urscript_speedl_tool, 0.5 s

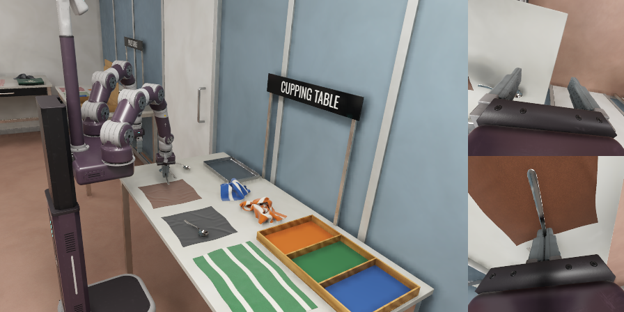R -326 804 1756, -5 99 14, -93 0 -36, 5. L -541 754 2007, 0 100 0, -53 0 85, 94. Base. Camera 885, 2 36 93, 100 -6 0

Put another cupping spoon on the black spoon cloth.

speedl(in_tool([0.197, -0.033, -0.035, -0.03, 0.02, -0.16]), a=5) # right
rq_move(255) # right
speedl(in_tool([0.000, 0.000, 0.000, 0.00, 0.00, 0.00]), a=5) # left
rq_move(0) # left
set_base([0.000, 0.000, 0.000])
